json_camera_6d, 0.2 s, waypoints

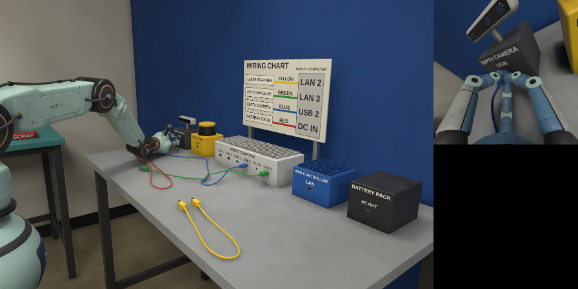R -193 -19 1484, 46 -11 88, 34 94 -6, 3, tips 0 -11 147, 3 2 143, -10 9 147. Base. Camera 381, 0 -97 -24
{"arm": {"position": [-0.193, -0.019, 1.484], "rotation": [0.822, -0.332, -0.464, 0.343, 0.937, -0.064], "gripper": 0.003, "thumb": [0.000, -0.011, 0.147], "index": [0.003, 0.002, 0.143], "middle": [-0.010, 0.009, 0.147]}, "base": [0.000, 0.000, 0.000]}

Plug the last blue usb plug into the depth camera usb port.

{"arm": {"position": [-0.189, -0.020, 1.487], "rotation": [0.821, -0.331, -0.465, 0.342, 0.938, -0.063], "gripper": 0.000, "thumb": [0.000, 0.002, 0.140], "index": [-0.007, -0.004, 0.137], "middle": [0.006, -0.003, 0.136]}, "base": [0.000, 0.000, 0.000]}
